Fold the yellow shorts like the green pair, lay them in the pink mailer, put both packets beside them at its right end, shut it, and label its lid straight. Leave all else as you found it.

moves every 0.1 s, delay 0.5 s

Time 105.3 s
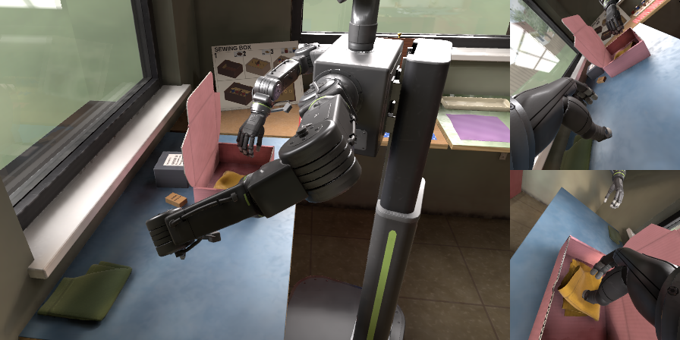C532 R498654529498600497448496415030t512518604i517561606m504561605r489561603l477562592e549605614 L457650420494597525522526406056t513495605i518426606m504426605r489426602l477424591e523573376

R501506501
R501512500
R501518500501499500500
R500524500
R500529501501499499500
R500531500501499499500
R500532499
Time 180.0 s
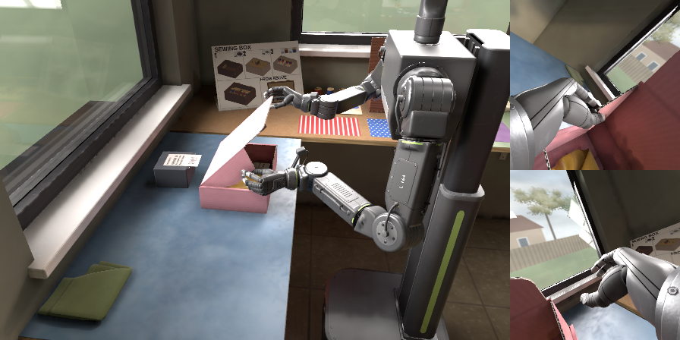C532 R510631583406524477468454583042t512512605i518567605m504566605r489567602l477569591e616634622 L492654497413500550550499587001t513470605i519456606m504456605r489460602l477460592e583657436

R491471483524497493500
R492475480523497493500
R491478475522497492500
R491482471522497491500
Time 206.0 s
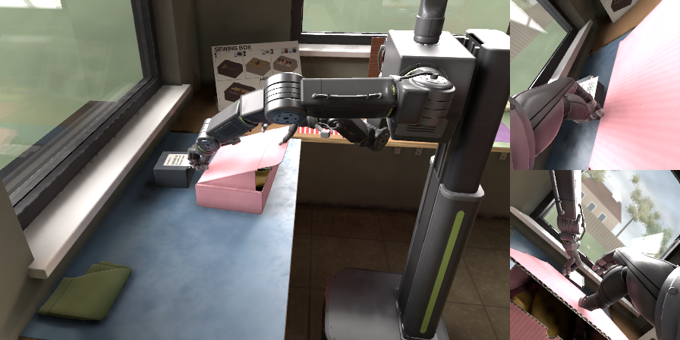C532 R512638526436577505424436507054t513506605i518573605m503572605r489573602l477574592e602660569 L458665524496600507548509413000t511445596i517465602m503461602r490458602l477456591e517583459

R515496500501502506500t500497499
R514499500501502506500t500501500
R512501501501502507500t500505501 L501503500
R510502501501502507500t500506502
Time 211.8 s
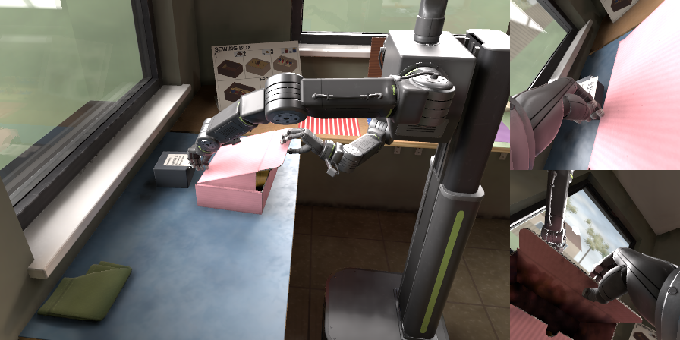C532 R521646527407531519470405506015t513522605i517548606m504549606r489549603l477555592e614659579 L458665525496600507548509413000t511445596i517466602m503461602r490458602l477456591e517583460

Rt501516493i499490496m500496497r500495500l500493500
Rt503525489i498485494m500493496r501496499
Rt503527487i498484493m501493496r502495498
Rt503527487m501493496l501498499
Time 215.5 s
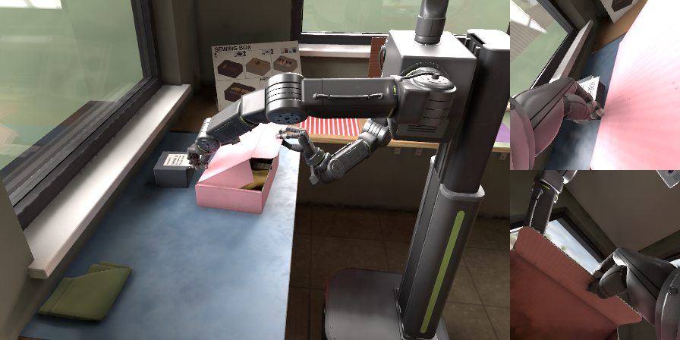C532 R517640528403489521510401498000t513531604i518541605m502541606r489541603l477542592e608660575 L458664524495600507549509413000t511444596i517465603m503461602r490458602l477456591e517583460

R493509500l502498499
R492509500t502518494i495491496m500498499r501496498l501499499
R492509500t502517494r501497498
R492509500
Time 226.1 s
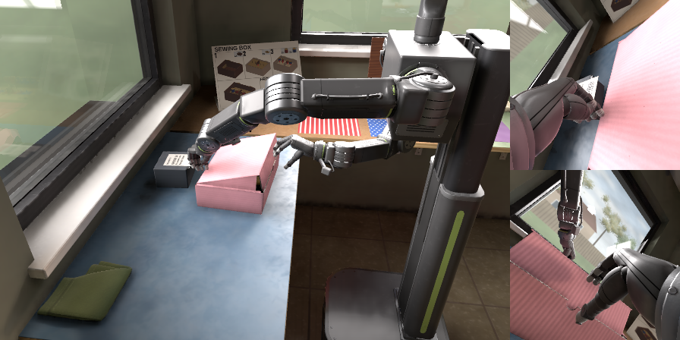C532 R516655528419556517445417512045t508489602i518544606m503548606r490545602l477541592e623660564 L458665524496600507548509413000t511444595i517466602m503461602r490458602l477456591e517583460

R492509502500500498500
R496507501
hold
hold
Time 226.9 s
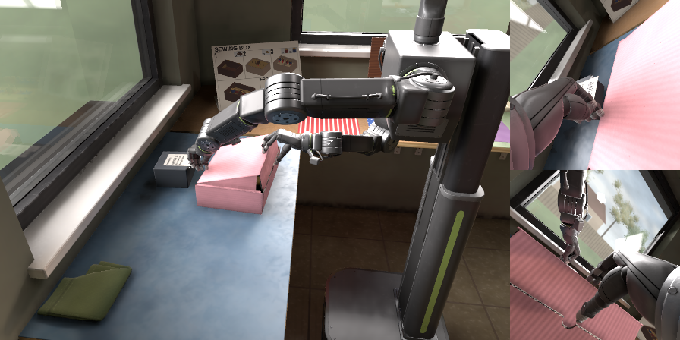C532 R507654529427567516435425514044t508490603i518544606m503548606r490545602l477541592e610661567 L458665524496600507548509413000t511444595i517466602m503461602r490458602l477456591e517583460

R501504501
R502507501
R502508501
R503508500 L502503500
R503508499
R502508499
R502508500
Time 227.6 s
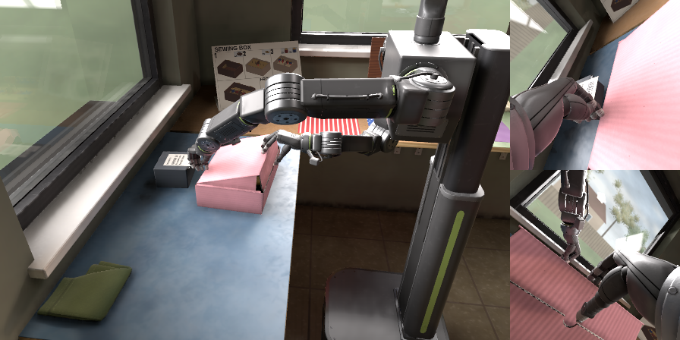C532 R507654529427567516435425514044t508490603i518545606m503548606r490545602l477541592e610661567 L458665524496600507548509413000t511444595i517465602m503461602r490458602l477456591e517583460

R503508500 L502503500
R503509500
R502509500
R502509500
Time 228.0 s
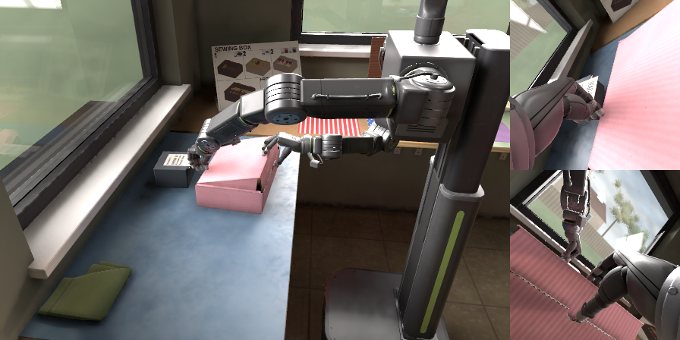C532 R508657529427567516435425514044t508490603i518546606m503548606r490545602l477541592e611661568 L458665524496600507548509413000t511444595i517466602m503461602r490458602l477456591e517583460

R502508500
R502508500
R501508500 L502503500
R501508500
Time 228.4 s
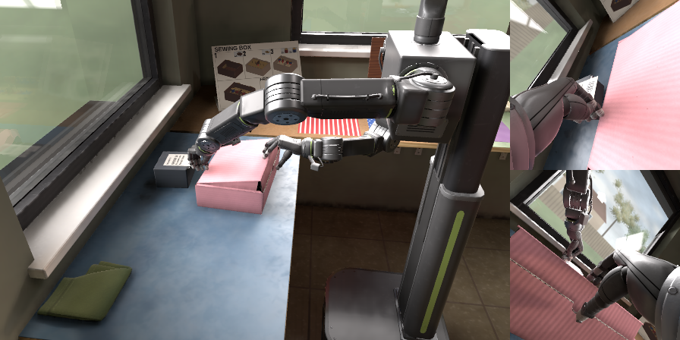C532 R508659529427567516435425514045t508490603i518546606m503548606r490545602l477541592e612661568 L458665524496600507548509413000t511444595i517466602m503461602r490458602l477456591e517583460

R501508500i500498500
R501507500
R501507500
R501507500i500499500
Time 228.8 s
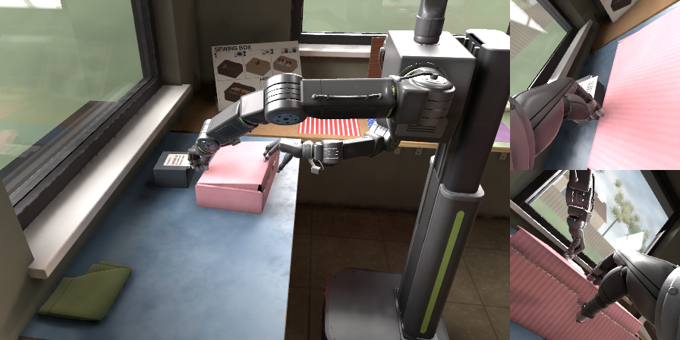C532 R509662529427567516435425514045t508490603i518546606m503548606r490545602l477541592e613661568 L458665524496600507548509413000t511444595i517466602m503461602r490458602l477456591e517583460

R500507500 L501503500
R499506500
R499505500
R500504500
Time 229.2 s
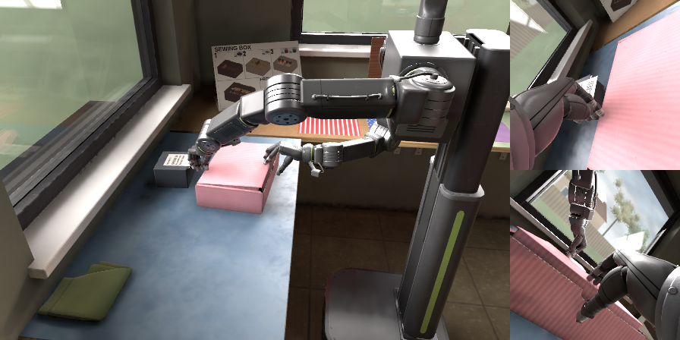C532 R509664529427567516435426514044t508490603i518546607m503548606r490545602l477541592e613661569 L458666524496600507548509413000t511444595i517466602m503461602r490458602l477456591e517583460

R501504500
R501504501 L502503499
hold
hold
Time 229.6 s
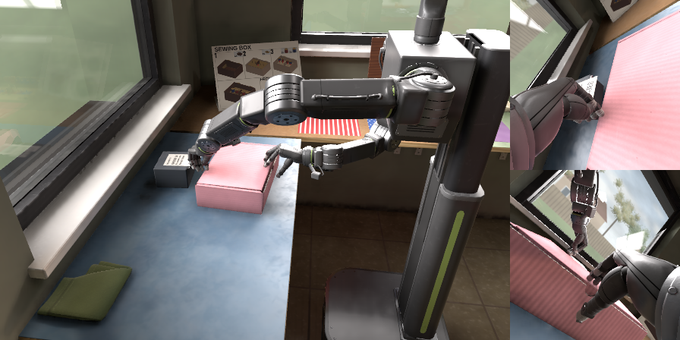C532 R509667529427567516435425514044t508490603i518546607m503548606r490545602l477541592e613661569 L458666524496600507548509413000t511444595i517466602m503461602r490458602l477456591e517583460

R500500500
hold
R500500500
hold
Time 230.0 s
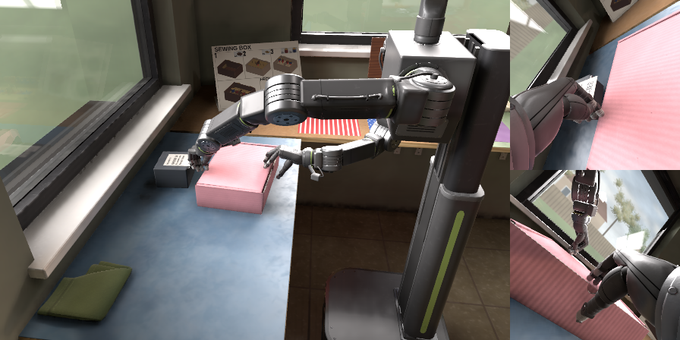C532 R509668529427567516435426514045t508490603i518546607m503548606r490545602l477541592e613661569 L458666525496600507548509413000t510444595i517466602m503461602r490458602l477456591e517584460

hold
R500501500
hold
R500502500
hold
R501502500
R502502500 L503503499
R504502499 L506503497
R506501499m500498499 L508503496
R509501498i500497499 L511503495
R512502497 L513502493
R513502497 L515502492
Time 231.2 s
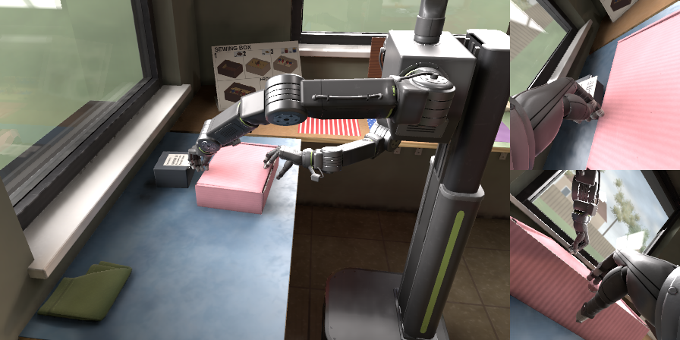C532 R509668529427567516435425514045t508490603i518547607m503549607r490545602l477541592e613661569 L458666524495600507548509413000t511444595i517466602m503461602r490458602l477456591e517583460

R514502497500499499500 L516502492
R514502497 L515502492
R514502497 L515503493
R515502497 L515503493
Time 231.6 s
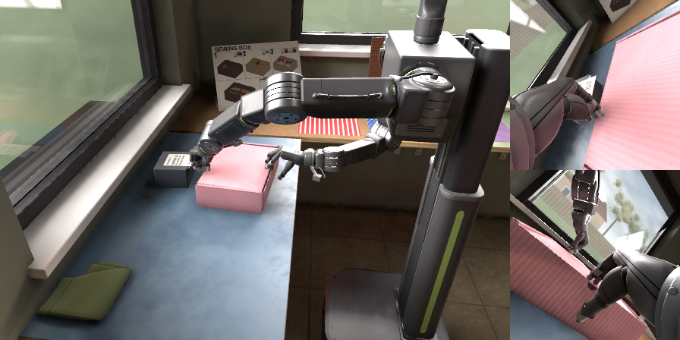C532 R511668528427567516435425514046t508490603i519547607m503549606r490545602l477541592e614661569 L460666523495600507548509413000t511444595i517466602m503461602r490458602l477456591e517582458

R515502497 L516502492
R515502497 L516502492
R515502497r500498499 L515503492
R513502497 L514503493
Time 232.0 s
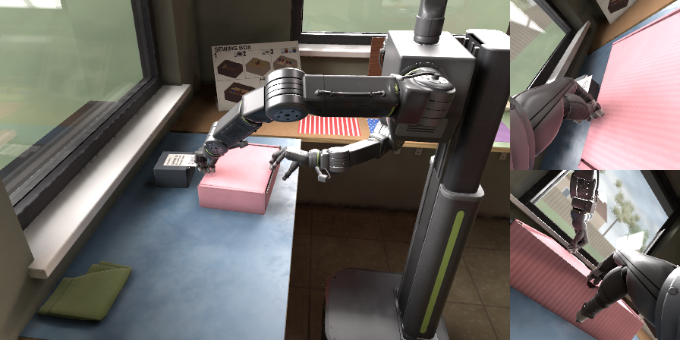C532 R514668528427567515435426514046t508490603i519547607m503549606r490545602l477541592e617661570 L464666521495600507548509413000t511444595i517466602m503461602r490458602l477456591e517579455

R512502497 L512503494
R509502498 L510502495
R507502498 L508503496
R505502499
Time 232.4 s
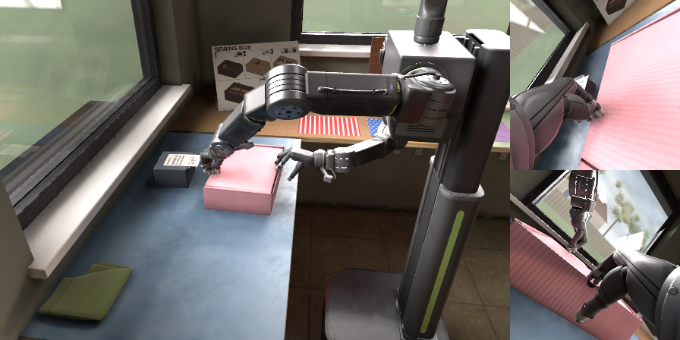C532 R518668527427567515435426513046t508490603i519547607m503549606r489546603l477541592e620660570 L469666519495600507548509413000t511444595i517466602m503461602r490458602l477456591e517576453

hold
hold
hold
R502500500t504509502i499493498r500498499l498516501 L502500499
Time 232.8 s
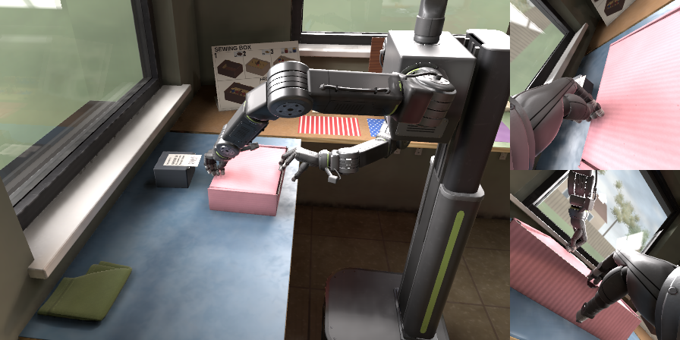C532 R521668526427567515435426513046t508490603i519547607m503549606r489547603l477541592e623660570 L472666517495600507548509413000t511444595i517466602m503461602r490458602l477456591e518574451

R503497500t504515502l499523500 L502498498
R503493500t504515501i499493498 L502493497
R503489500t502511500 L501487496
R501485500t501509500 L500482494
R500482500t500507500 L500479492
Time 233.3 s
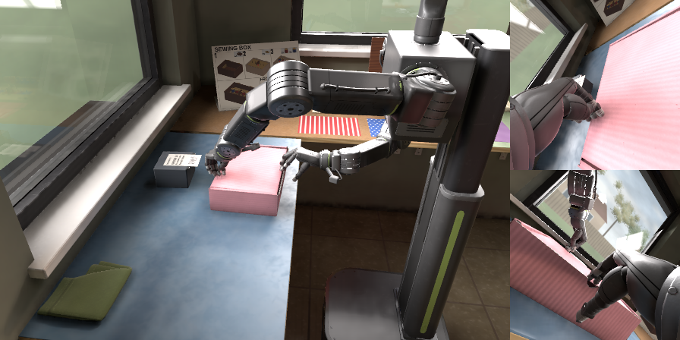C532 R522668526427567515435426513045t508490603i519547607m503549606r489547603l477542592e623660570 L472666517495600507548509413000t511444595i517466602m503461602r490458602l477456591e518574450

R499480500t500514500i500506502m500508500r500509500l501495500 L501480488
R498479500t500506500i500524502m500514500r501513500l501500500 L502481484500501500500
R493479501t500502499i500521501m500514499r500516500 L504483478500503500500
R486480504500499499500i500516500r500511500l500503500 L504485472500504500500
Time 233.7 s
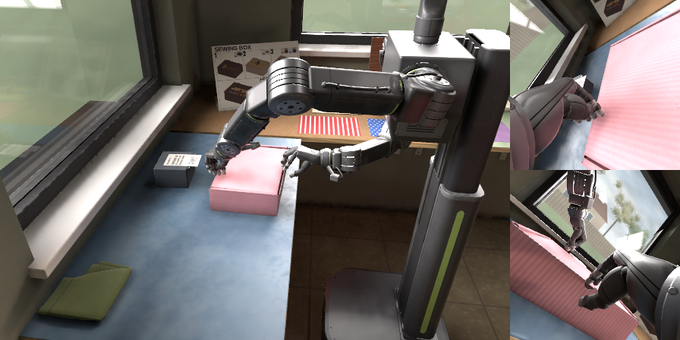C532 R523666526428567515434426513023t513507605i518539605m503547606r489545602l476564592e624660570 L472664516496600507548508413000t511444595i517466602m503461602r490458602l477456591e518572450

R476482507500497498500i500507499e474502504 L505486468500505500500
R468484510499496496500t500499500m500501500e461501515 L505488466500505500500
R461486513499495496500i500501499e450499521 L506490466500505499500
R457490514499495495500e444496526 L506492467500505499500
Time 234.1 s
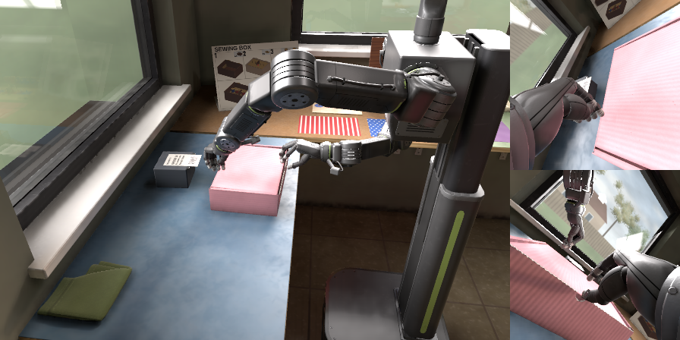C532 R522660526428567515434426514024t513518605i518552607m503557606r490555602l477563592e624660569 L473658512495600507548509413000t511444595i517466602m503461602r490458602l477456591e520567446

R456494513499496495500 L506494467500505500500
R456497513499496495500 L505495466500505500500
R456500513499497495500 L505496468500505500500e513510470
R455501514499497496500 L505497472500505500500
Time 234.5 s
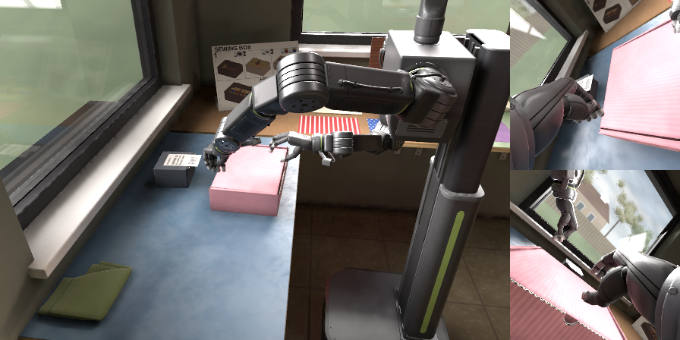C532 R514655528429569513432428512034t513516604i518563606m503563605r489563602l477565592e617661569 L474654502496600508543509410000t511444595i517466602m503461602r490458602l477456591e522565436

R454502516499497496500 L505499479e509512479
R454503517499497496500 L504500485499503500500
R455504517499498496500
R456506516500498497500 L502499496
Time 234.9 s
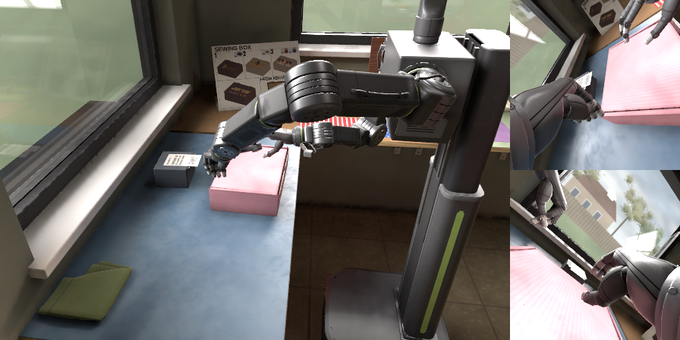C532 R500654532433573509427432509034t513516604i518563605m503563605r489563602l477565592e601659576 L475652492496600508538509408000t511444595i517466602m503461602r490458602l477456591e527566426

R457507513500498498500
R458509511500498498500
R460514509
R462518508499499499500
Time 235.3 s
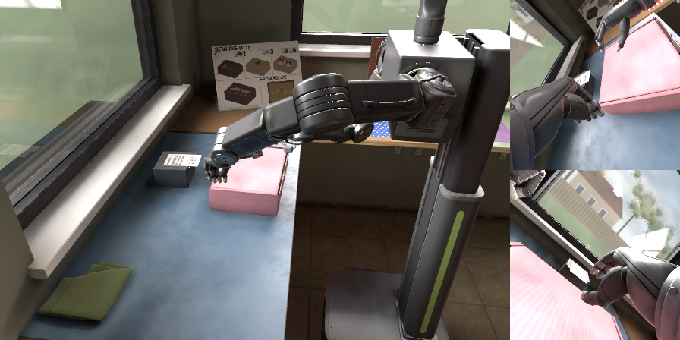C532 R485655536436577507424436508034t513516604i518563605m503563605r489563602l477565592e589656578 L476651485496600508535509407000t511444595i517466602m503461602r490458602l477456591e530569418

R466521507
R471521506
R478519505500499500500
R483516504
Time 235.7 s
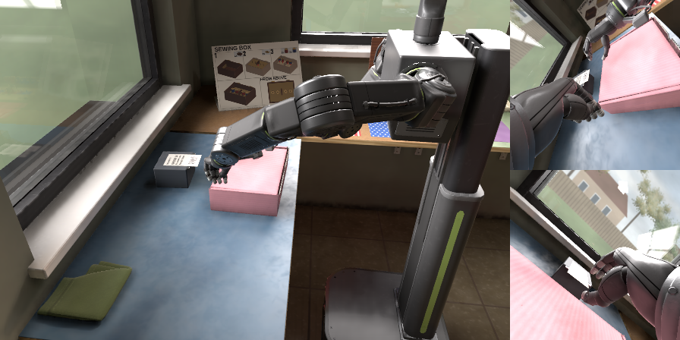C532 R471657540438578505422438506034t513516604i518563605m503563605r489563602l477565592e579652579 L476651484497600508534509406000t511444595i517466602m503461602r490458602l477456591e531569417

R488513502
R491510501
R494507501
R497504501
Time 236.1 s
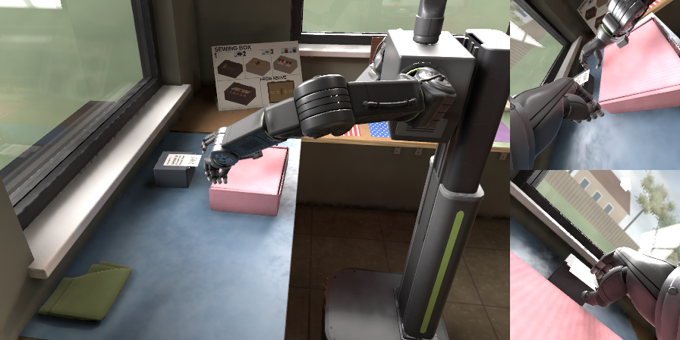C532 R460664542439579505421438506034t513516604i518563605m503563605r489563602l477565592e572648577 L476651484497600508534508406000t511444595i517466602m503461602r490458602l477456591e531569417

R499502502
hold
hold
hold
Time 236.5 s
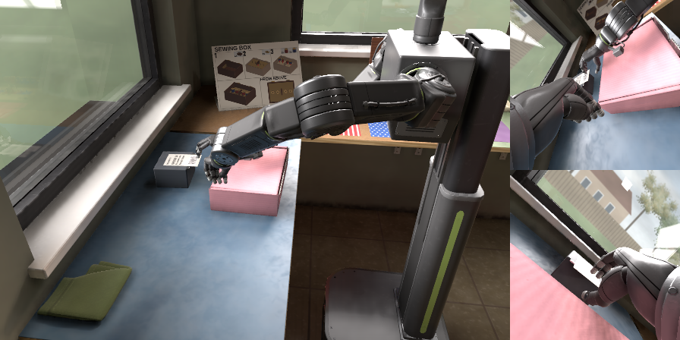C532 R456668542439579504421438505034t513516604i518563605m503563605r489563602l477565592e569647575 L476651484497600508534508406000t511444595i517466602m503461602r490458602l477456591e531569417

hold
hold
hold
R502499501
hold
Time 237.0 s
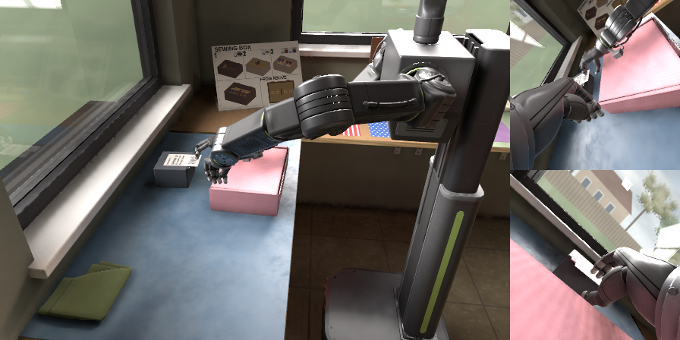C532 R455669543439579504421438505034t513516604i518563605m503563605r489563602l477565592e568647574 L476651484497600508534509406000t511444595i517466602m503461602r490458602l477456591e531569417

hold
R501499501
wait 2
R500498500
R498498500
R494497500
R490496500
R488496501
R488497501
R488497501
R489497501
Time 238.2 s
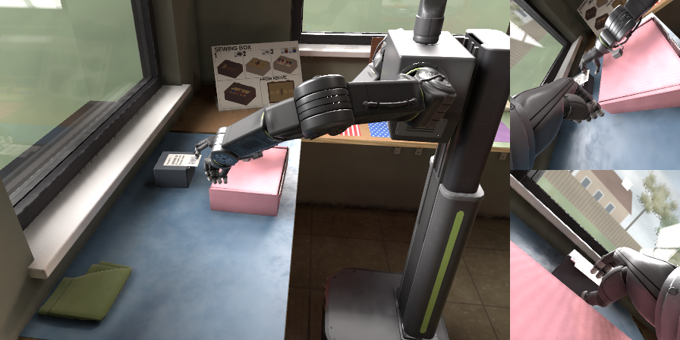C532 R455669543439579504421439505034t513516604i518563605m503563605r489563602l477565592e568646574 L476651484497600508534509406000t511444595i517466602m503461602r490458602l477456591e531569417

R490498502
R493497501
R496498501
hold
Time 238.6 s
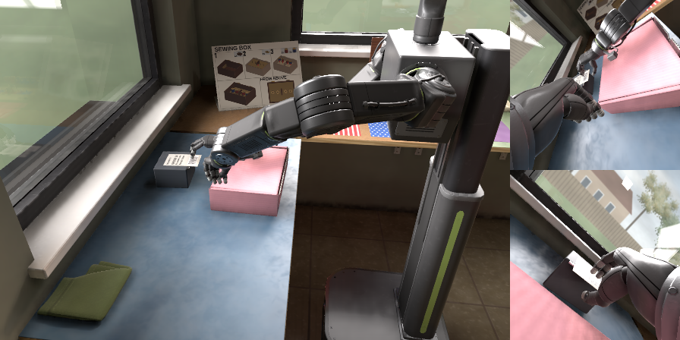C532 R451668543439579504421439505034t513516604i518563605m503563605r489563602l477565592e565644573 L476651484497600508534508406000t511444595i517466602m503461602r490458602l477456591e531569417

hold
hold
R502499500t500502500i500497500m500498500r500497500l500499500
R502500500t500505500i500495500m500496500r500495500l500496500
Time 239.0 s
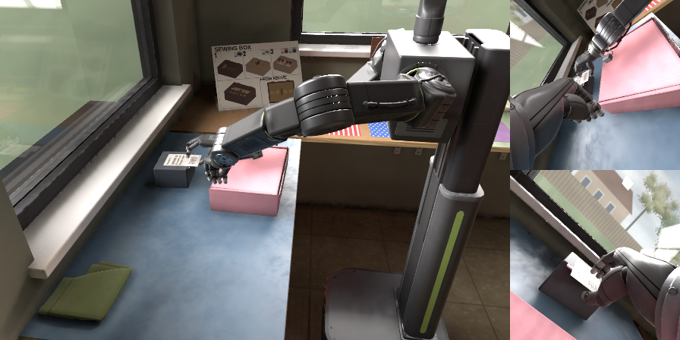C532 R447668543439579504421439505034t513516604i518563605m503563605r489563602l477565592e562642571 L476651484497600508534509406000t511444595i517466602m503461602r490458602l477456591e531569417

Rm500496500r500495500
R502500501t500504500i500495500m500496500r500495500l500496500
Rt500503500i500495500m500496500r500495500l500496500
R502499501t500503500i500495500m500496500r500495500l500495500
Rt500503500i500495500m500496500r500495500l500495500
Rt500504500i500495500m500496500r500495500l500494500
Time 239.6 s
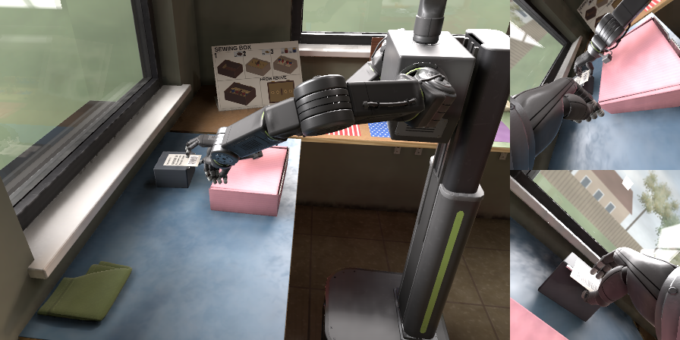C532 R447668543439579504421439505030t513518604i518560605m503561605r489561602l477563592e561642571 L476651484497600508534509406000t511444595i517466602m503461602r490458602l477456591e531569417

Ri500495500m500496500r500495500l500494500
Rt500504500i500495500m500496500r500495500l500494500
Rt500504500i500495500m500496500r500495500l500494500
Rt500504500i500497500m500496500r500495500l500494500
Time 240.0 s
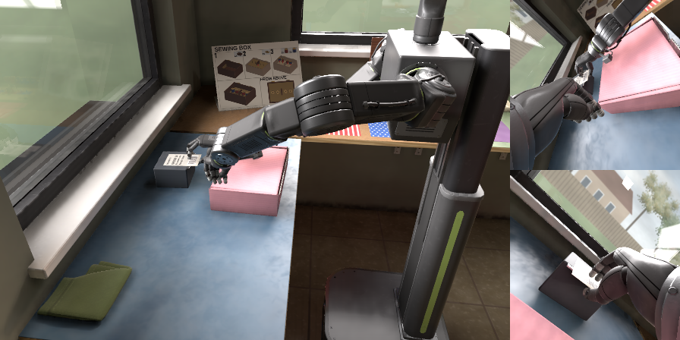C532 R447668543439579504421438505020t513522604i518554605m503556605r489554602l477558592e562642571 L476651484497600508534509406000t511444595i517466602m503461602r490458602l477456591e531569417

Rt500505500i500500499m500495500r500496500l501495500
Rt500501500i500500499m500498500
Rt501508498i500493498l500498500
Rt501508497r501497499
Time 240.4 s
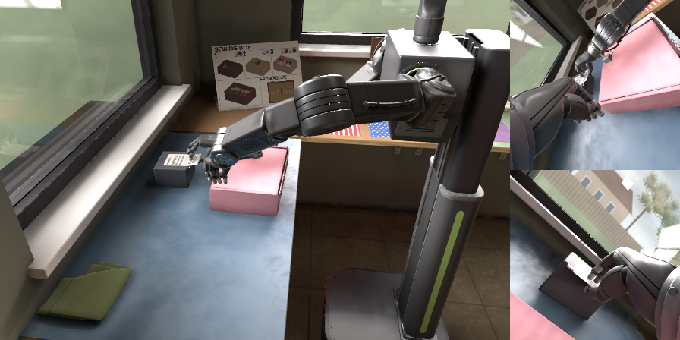C532 R447668543439579504421438505011t513526604i518548606m503551605r489548602l476550592e562642571 L476651484497600508534509406000t511444595i517466602m503461602r490458602l477456591e531569417

Rm501499499
Ri499494498m501497498l500499499
Rt500505499
Rt500505499i499493498m500498499
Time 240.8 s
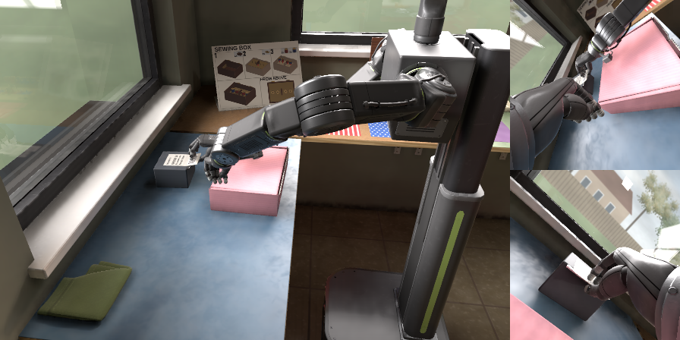C532 R447667543438579504421438505008t512527605i518548605m503548606r489544603l477544592e562642571 L476651484497600508534509406000t511444595i517466602m503461602r490458602l477456591e531569417

Rt500507498i499492497r500497498
Rt501509497r500496498
R500501501t501510497i499491496
R498499502t501510497m500498499
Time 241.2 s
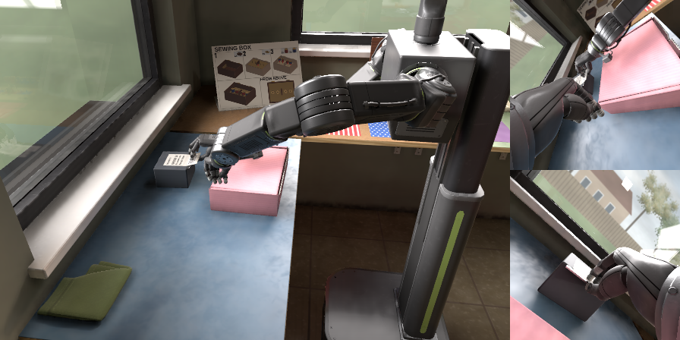C532 R447667543438579504422438505003t513531603i518546606m504547605r489544603l476543592e562642571 L476651484497600508534509406000t511444595i517466602m503461602r490458602l477456591e531569417

R497498502t501510497i499490496m500497499
R496497502t501510497i499489496r501496498
R496496502t501510497
R496496501t502512496i500489496l500499500
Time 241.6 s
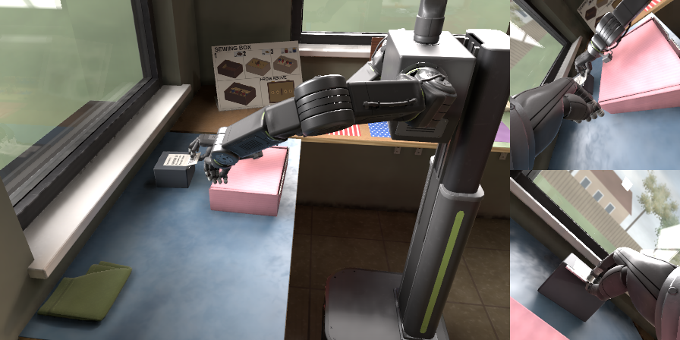C532 R447667543438578504422438505002t513531603i518545606m504547604r489544602l476542591e562642571 L476651484497600508534509406000t511444595i517466602m503461602r490458602l477456591e531569417

R496496501t502513495i500489495m500498499
R496496501t502514494i499489495m500498499
R496495500m500498499
R496494500
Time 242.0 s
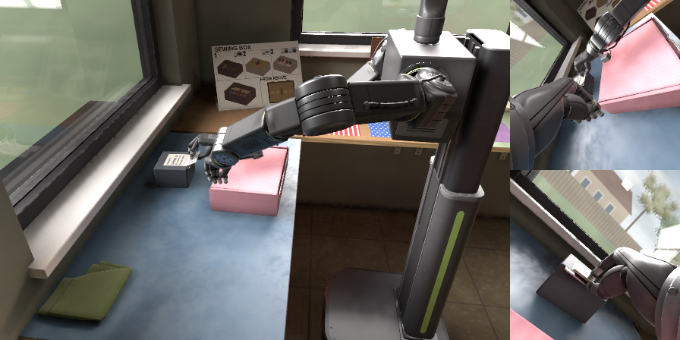C532 R447666543438579504422438505000t513533603i517543605m503545604r489542602l476542591e561641571 L477651484496600508534509406000t511444595i517466602m503461602r490458602l477456591e531569417

R497494500i498489495l501499500
hold
hold
R501498500
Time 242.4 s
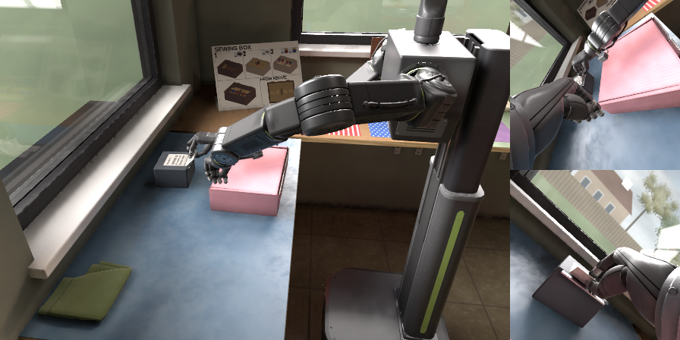C532 R445665543439579504421438505000t513534603i520541605m503543603r489541601l476541591e560640571 L476651484497600508534508406000t511444595i517466602m503461602r490458602l477456591e531569417

Ri494489495m500497499r501500500
hold
Rt501513495i494488494
R501497500
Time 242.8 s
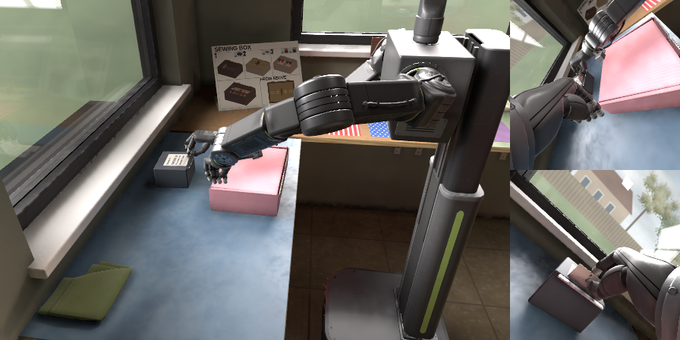C532 R444663543439579504421439505000t513535603i522541605m503543603r489541601l477541591e558639571 L476651484497600508534508406000t511444595i517466602m503461602r490458602l477456591e531569417

R500496500
R499494501
R498493502
R498492502
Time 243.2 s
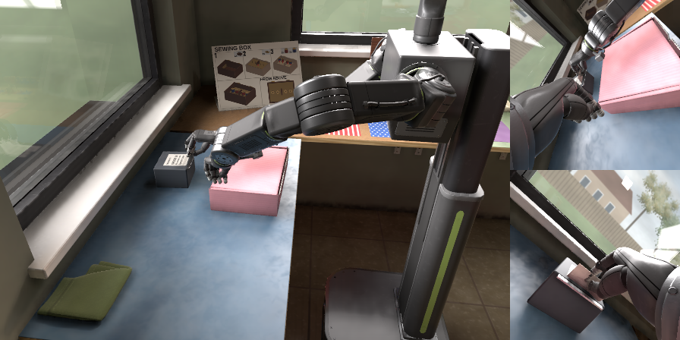C532 R444663543439579504421439505000t513535603i522541605m503543604r490541601l477541591e558639571 L476651484497600508534508406000t511444595i517466602m503461602r490458602l477456591e531569417

R498492502t504513495i500489494m501496497r499501500
R498492502
R498492502
R498492501
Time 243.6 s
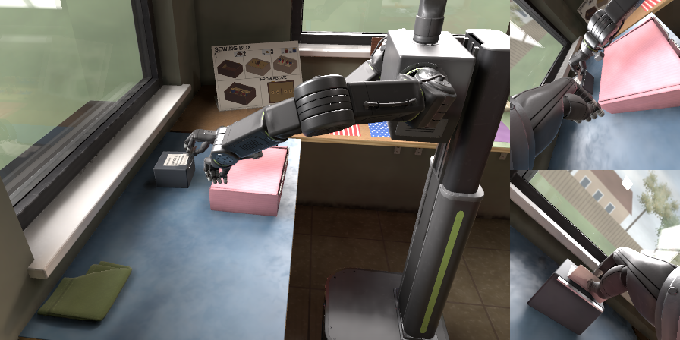C532 R444662543439579504421439505000t511535603i516541605m503543604r491541601l477541591e558639571 L476651484497600508534509406000t511444595i517466602m503461602r490458602l477456591e531569417

R498492501
R498492500
R498492500t504513495m500493497
R497491501
